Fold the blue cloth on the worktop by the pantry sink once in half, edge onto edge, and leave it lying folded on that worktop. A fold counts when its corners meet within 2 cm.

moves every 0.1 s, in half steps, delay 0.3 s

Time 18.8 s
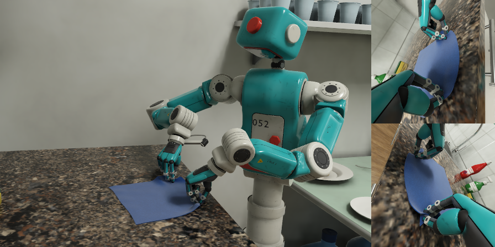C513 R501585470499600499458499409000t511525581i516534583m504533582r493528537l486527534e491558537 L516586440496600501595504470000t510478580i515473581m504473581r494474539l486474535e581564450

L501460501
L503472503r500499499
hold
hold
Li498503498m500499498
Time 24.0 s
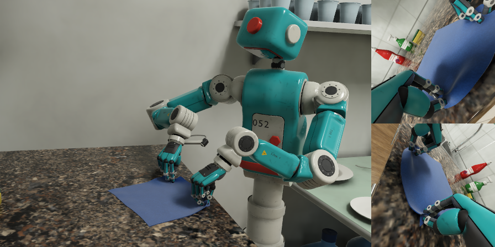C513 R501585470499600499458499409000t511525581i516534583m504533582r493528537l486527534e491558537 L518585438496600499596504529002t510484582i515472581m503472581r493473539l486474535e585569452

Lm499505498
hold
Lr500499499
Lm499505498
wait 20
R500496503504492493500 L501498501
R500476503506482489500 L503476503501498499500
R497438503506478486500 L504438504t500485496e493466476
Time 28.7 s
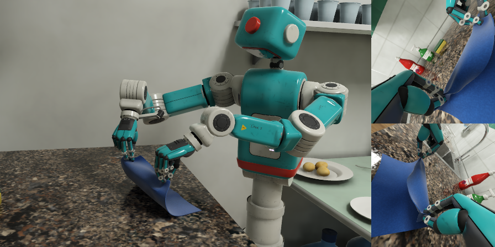C513 R475569455504600502479503402000t511526582i516534583m504532582r493528537l486527534e486551522 L494569424471595491591530529000t511482582i515473581m503475581r493472537l485473534e573546446

hold
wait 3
L507498504
L508498506
hold
L506498503
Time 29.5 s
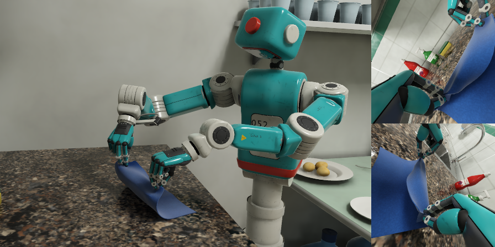C513 R473570454500600500479500402000t511526582i516534583m504532582r493528537l486527534e487551522 L493570423466593489589536529000t511481582i515473581m503475581r493472537l485473534e573547446

hold
hold
R508500506 L511498506502500490500
R515500510 L515498507506500480500e487472501
R522500514 L518498510510500470500e482460507
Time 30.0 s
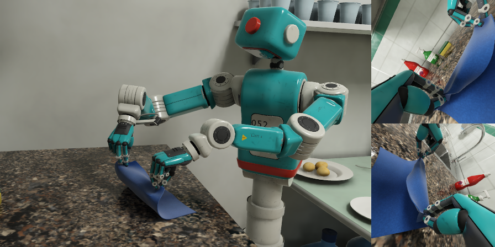C513 R473570454500600500479500402000t511526582i516534583m504532582r493528537l486527534e487551522 L493570423466593489589536529000t511481582i515473581m503475581r493472537l485473534e573547446

R525502517 L522500512510500468500e477460508
R529504519500502500500 L527502513509500469500e483470508
R531506520 L530504513509500472500e487476507
R531508520 L530508513507500479500e499486501
R532512522 L532512513504500487500
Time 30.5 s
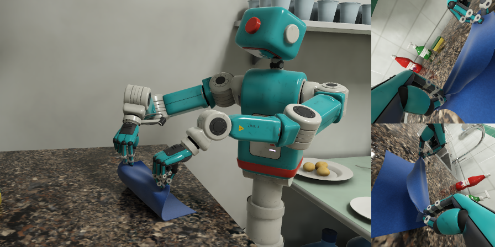C513 R477570456500600500479500402000t511526582i516534583m504532582r493528537l486527534e486551525 L496570424483598495594517530000t511481582i515473581m503475581r493472537l485473534e571541446

R535524525 L535522516
R536534523 L537534517500500497500
R529540519 L530542513
R518544513 L520544509
R508540509 L513540504
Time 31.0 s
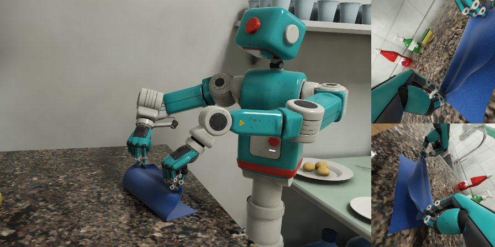C513 R484574461500600500478500402000t511526582i516534583m504532582r493528537l486527534e487551531 L503574427499600500595501530000t511481582i515472581m503475581r493472537l485473534e574539444

R506534506 L508532503
R503524503 L506524503
R503516503 L504516501
L506512500
R501510501
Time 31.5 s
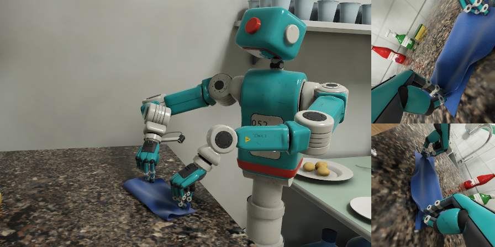C513 R489584464500600500478500402000t511526582i516535583m504532582r493528537l486527534e488552535 L507584429500600500595500530000t512481582i515472581m503475581r493472537l485473534e578544442

hold
hold
hold
hold
hold
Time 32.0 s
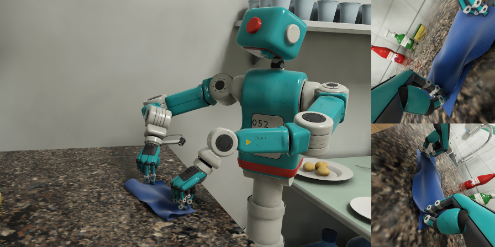C513 R489585464500600499478499402000t512526582i516535583m504532582r493528537l486527534e488553535 L507585430500600500595500530000t512481582i515472581m503475581r493472537l485473534e577545443

Rt500509496i498493497m500498498r500500501 Lt499488497i499502499m500500499r500500501
Rt499499499i499503499m500507500r500499503l500500501 Lt499496499i502492502m501489502r500501503l500500501
Rt498490500i500513500m501515501r500498506l501499504 Lt498504500i501482502m501480502r500502505l500501503
Rt498487501i500514500m500516502r500499504l500499503 Lt498506500i501480501m501479502r500501503l501501505
Rt498486501i499515500m500513501 Li500478500m500482501
Rt499486501i499515500m500510501r500500501l500500501 Li499479499m499487500r500500503
Rt499487501i499514500m500509501r500500501 Li499483500m499490501l500500501
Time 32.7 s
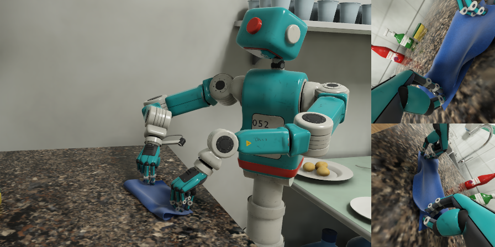C513 R489585464500600499478499402008t511522581i516539582m504541581r493526541l486526537e488553535 L508585429500600500595500530010t510483582i515465581m504460582r494473541l486474536e577545443

Rt499487501i500511501m500508502 Li499486500m499492501r500501502
R500498503t499488501r500500501l500500501 L501496501i500491501r500500501
R500488503i501507501l500499502 L501484501i501494501m500497502
R501470501t500506500i501498500m500499500l500499501 L500468503i501499501m500499502
R504452501t501517498i500492500m500493499r500500499l501500499 L503452503i501507501m501503501
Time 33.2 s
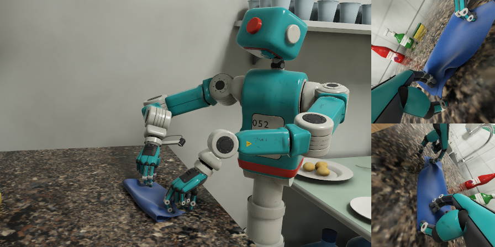C513 R489585464500600500478500402025t510515581i514552582m504549582r493527543l486526538e488553535 L508585429500600500595500530030t510487582i514446581m504448581r494474543l486474539e578545443

R506444503t500503500i500499500m500498499r501500500l501500500 L507444504t500499500i501509501m501505500
R506446503t500499500i500498500m501500500r500500501 L507446504i501508501m501505499
R503464503i500498500m500501500r500500501l500500501 L504462504
R501484501 L503484503i500502500
Ri500497500
